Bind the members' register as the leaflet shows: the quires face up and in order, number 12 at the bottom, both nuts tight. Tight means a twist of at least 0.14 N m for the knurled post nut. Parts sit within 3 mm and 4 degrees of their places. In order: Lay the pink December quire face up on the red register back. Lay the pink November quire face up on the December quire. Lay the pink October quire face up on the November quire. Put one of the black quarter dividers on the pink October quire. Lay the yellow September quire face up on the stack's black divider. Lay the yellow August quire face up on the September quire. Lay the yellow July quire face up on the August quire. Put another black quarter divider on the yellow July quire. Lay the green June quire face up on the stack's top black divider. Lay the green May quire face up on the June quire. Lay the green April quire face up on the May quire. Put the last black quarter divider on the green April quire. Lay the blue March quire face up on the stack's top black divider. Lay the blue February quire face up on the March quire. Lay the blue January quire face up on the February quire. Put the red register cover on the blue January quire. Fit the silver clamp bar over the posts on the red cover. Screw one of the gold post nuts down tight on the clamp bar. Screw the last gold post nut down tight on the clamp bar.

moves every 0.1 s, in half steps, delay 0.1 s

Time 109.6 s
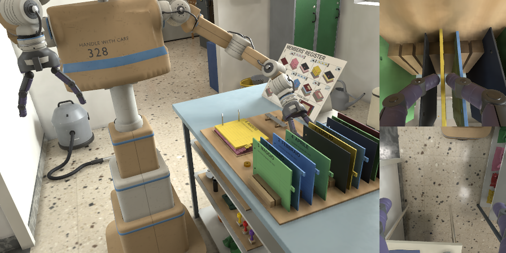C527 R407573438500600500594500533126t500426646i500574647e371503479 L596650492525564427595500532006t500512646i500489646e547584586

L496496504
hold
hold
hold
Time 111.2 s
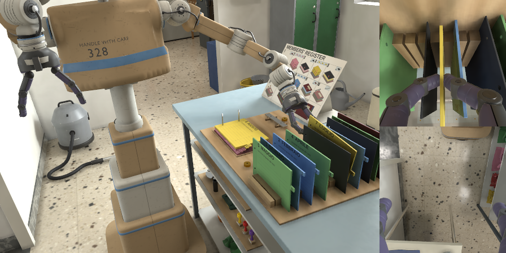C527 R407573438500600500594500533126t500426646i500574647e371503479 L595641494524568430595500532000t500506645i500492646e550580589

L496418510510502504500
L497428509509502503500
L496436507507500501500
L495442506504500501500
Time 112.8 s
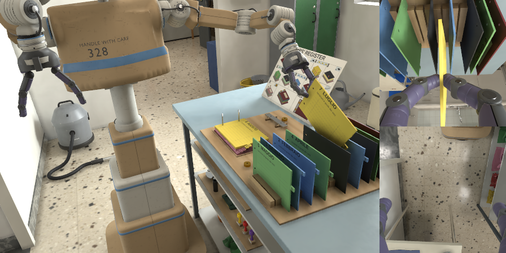C527 R407574438500600500594500533126t500426646i500574647e371503479 L594608498521575437595500532000t500506645i500492646e557561591

B462501500
B453501500
B450501500
B455500501
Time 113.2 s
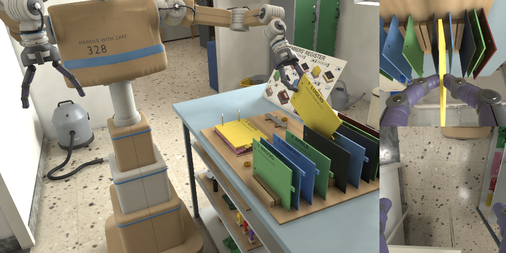C527 R401573454500600500594500533126t500426646i500574647e365502493 L588607514521574437595500532000t500506645i500492646e553560606

B466500501
B483500500
hold
hold
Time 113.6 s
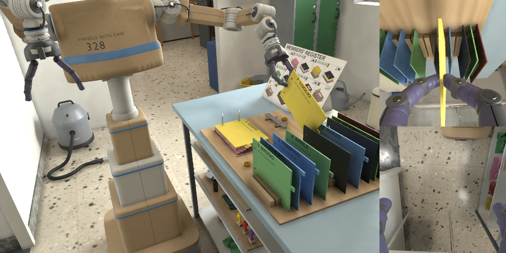C527 R398573465500600500594500533126t500426646i500574647e363504506 L584607525521574436595500532000t500506645i500492646e548561617

hold
hold
hold
hold
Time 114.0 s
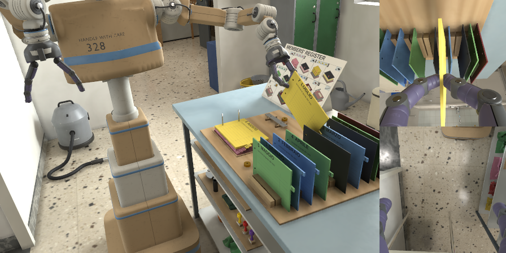C527 R398573464500600500594500533126t500426646i500574647e362503506 L585608524522574437595500532000t500506645i500492646e548561618

hold
hold
hold
hold
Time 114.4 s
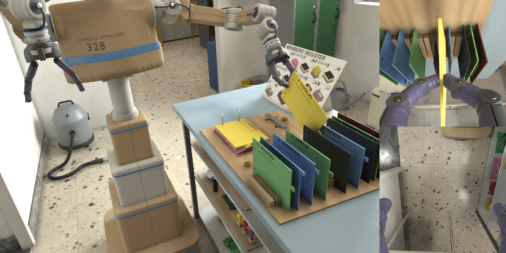C527 R398574464500600500594500533126t500426646i500574647e362503506 L585608524521575437595500532000t500506645i500492646e548561618

L484484518499496501500
L473472529497490506500
L461470527495482509500
L457476517495476511500t500473483i500542468
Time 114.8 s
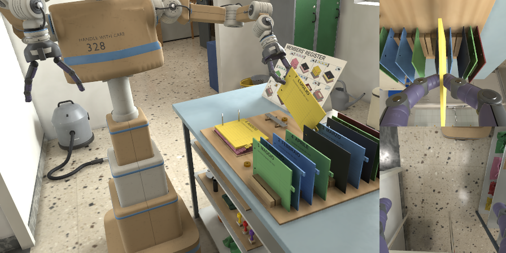C527 R398573464500600500594500533126t500426646i500574647e362503506 L582604527523574437593503537000t500506645i500492646e548558622

L455480510492470514500
L456484506489468515500
L452490504486468515500
L451496506484470515500
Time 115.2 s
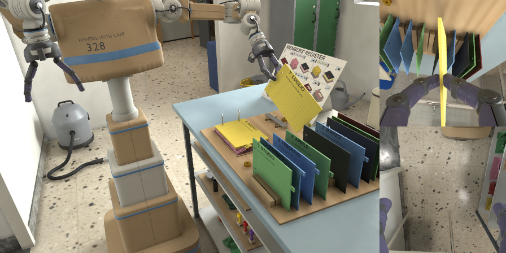C527 R398574464500600500594500533126t500426646i500574647e362503506 L573601528529573438582514556000t500506645i500492646e548555626

L452500507481472515500
L452504507479474513500
L451508509476478514500
L451514512472480515500
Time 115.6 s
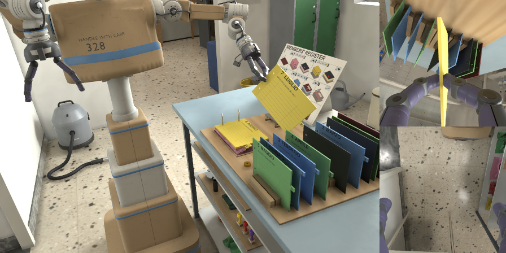C527 R398573464500600500594500533126t500426646i500574647e362503506 L563602529535567435567531568000t500506645i500492646e548555629

L455518516471482517500
L458520518469484515500
L461522521469488515500
L464524524468490517500
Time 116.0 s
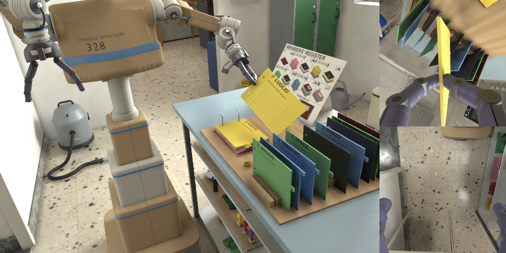C527 R398573464500600500594500533126t500426646i500574647e362503506 L554607532536557426553552566000t500506645i500492646e539572638

L468524525468490517500
L471526525468492517500
L470528526467494515500
L473528529465494517500
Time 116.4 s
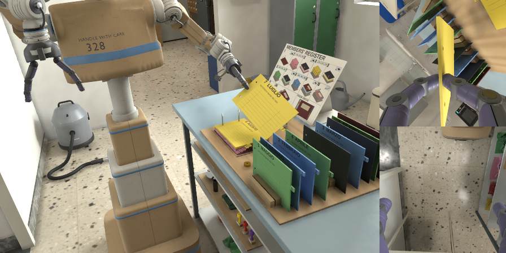C527 R398574464500600500594500533126t500426646i500574647e362503506 L548613537534544417541572556000t500506645i500492646e517592649

L474530531467496518500
L476530532468498519500
L477532533468498519500
L477532533468498519500
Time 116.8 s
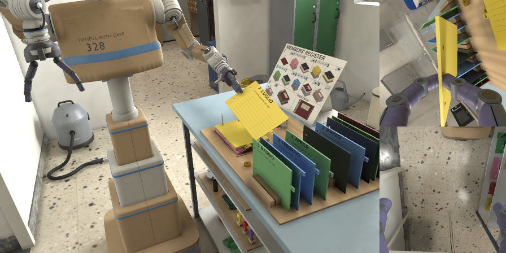C527 R398574464500600500594500533126t500426646i500574647e363503506 L543619543532529410528588538000t500506645i500492646e496598656

L477532536468500519500t500474483i500542466
L476534538470500521500
L475540545468500522500
L473542552471500522500
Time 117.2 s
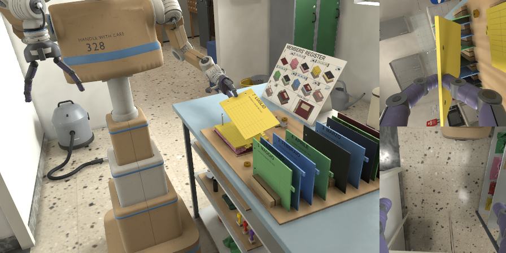C527 R398574464500600500594500533126t500426646i500574647e363503506 L539627550530512405513598517000t500505645i500492646e484599658

L471544560475502518500
L469544562482502513500
L475536553488502507500
L482526540494500503500
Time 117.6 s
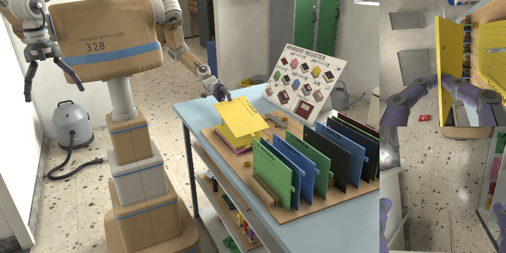C527 R398574464500600500594500533126t500426646i500574647e363503506 L532637564528500404501600501000t500505644i500492646e478598660

L488512522
Lt500475485
hold
L499496501
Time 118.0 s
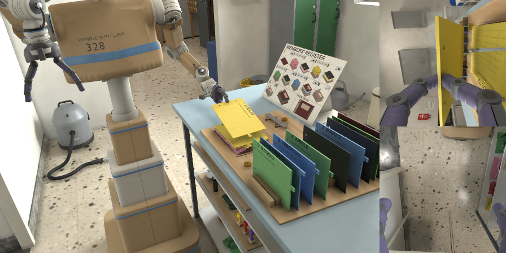C527 R398574464500600500594500533126t500426646i500574647e363503506 L531639567528500404500600500000t500505644i500492646e477597660

L500498500499502501500
L508504497497504503500
L515512492497506503500
L511518494
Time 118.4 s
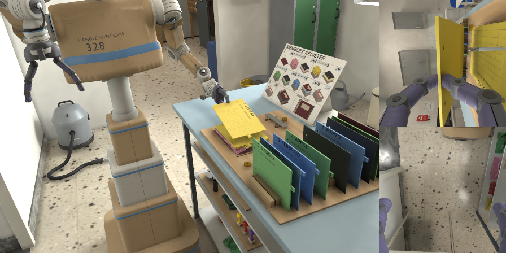C527 R398574464500600500594500533126t500426646i500574647e363503506 L533640566526500404499600499000t500505645i500492646e479598660

L503518497
L499520501
L496520502
L496510502
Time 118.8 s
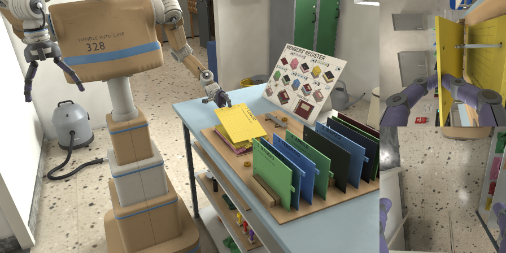C527 R398574464500600500594500533126t500426646i500574647e363503506 L534645565525499403498600499000t500505645i500492646e482600657

L499502501
hold
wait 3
L497498500
L497502500t500476485i500543465
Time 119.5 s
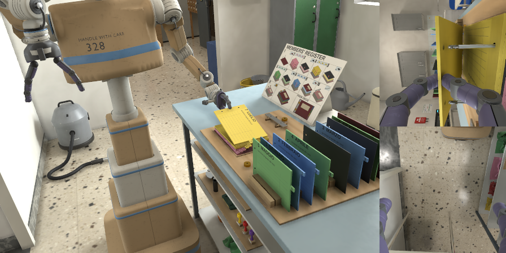C527 R398574464500600500594500533126t500426646i500574647e363503506 L534647565525500403498600499000t500505645i500492646e483601656

L497504500
L497506500
L497506500
L499506501
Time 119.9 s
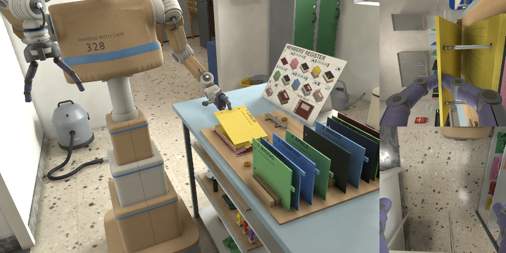C527 R398574464500600500594500533126t500426646i500574647e363503506 L534648565525500403498600499000t500505645i500492646e484601655

hold
hold
hold
hold
hold
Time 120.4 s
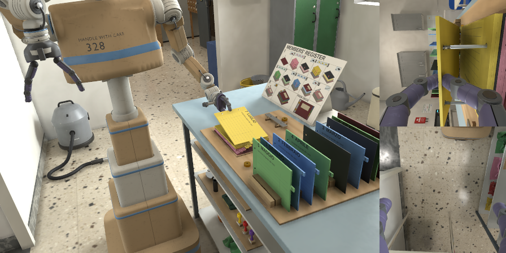C527 R398574464500600500594500533126t500426646i500574647e363503506 L534649565525500403498600499000t500505645i500492646e484602654

L497498500t500476486i500543464
hold
hold
hold
L499510499506500500500t500487494i500525485
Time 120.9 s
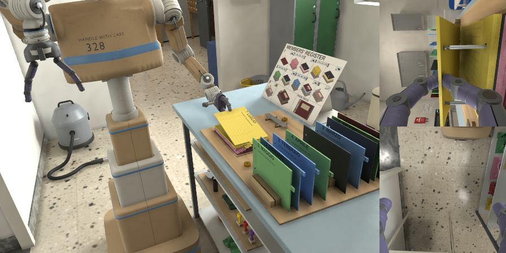C527 R398574464500600500594500533126t500426646i500574647e363503506 L534649565525500403498600499000t500506645i500492646e484602654

L499520499513500504500t500499500i500501500
L500518497523500508500t500502500i500498500
L501512496531500510500t500503500i500498500
L500510494539500511500
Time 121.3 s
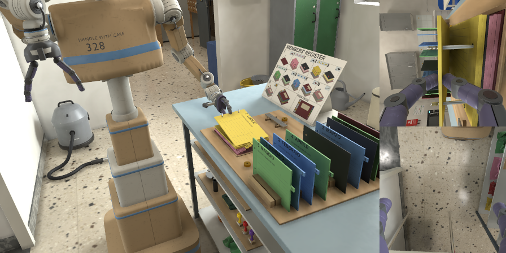C527 R398574464500600500594500533126t500426646i500574647e363503506 L534653565525512404495599511002t500508645i500489647e484601655

L500508497536500512500
L497506503531500510500t500500499
L495504511523500508500t500499499
L491504522513500504500
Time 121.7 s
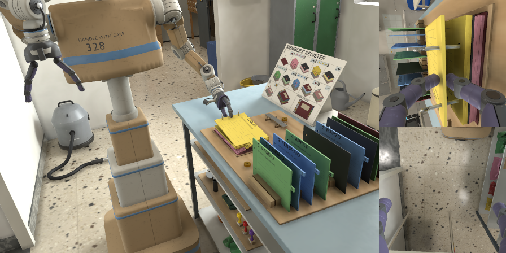C527 R398574464500600500594500533126t500426646i500574647e363503506 L534656564523537410487593534005t500510645i500489647e485597660

L490502526
L494488521
L498472514
L507454504501502499500t500501501
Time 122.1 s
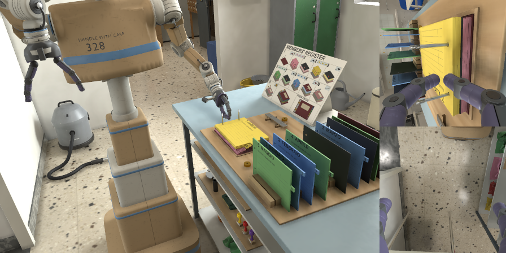C527 R398574464500600500594500533126t500426646i500574647e363503506 L533656569523540411486592538004t500509645i500489647e484594663

L515440495504504496500t500502501
L532424483508510491500t500502501
L547414470514516485500t500502501
L562422454519524477500
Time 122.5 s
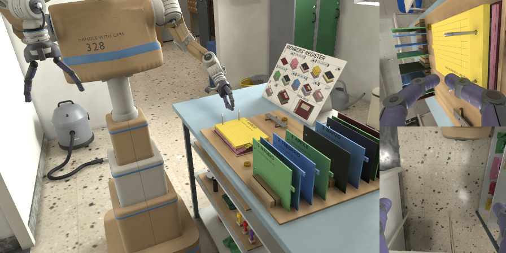C527 R398574464500600500594500533126t500426646i500574647e363503506 L538643567520544412492590543006t500511646i500489647e488589667

L574436441523532470500
L580456432523536467500
L582470427524538465500
L578488428523536464500
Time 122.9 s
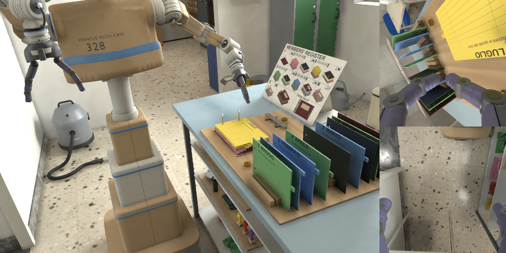C527 R398574464500600500594500533126t500426646i500574647e363503506 L554632554511554417522580555007t500512646i500489647e515582661

L578500428521536460500
L573516431517534458500
L569526435516532457500
L560534444515530454500
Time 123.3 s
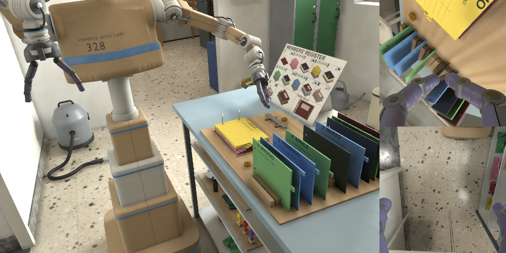C527 R398574464500600500594500533126t500426646i500574647e362503506 L571634538506563423558561555007t500512646i500489647e537573641

L549540450513530451500
L531544455511530450500
L517544461508526450500
L503540470507522452500
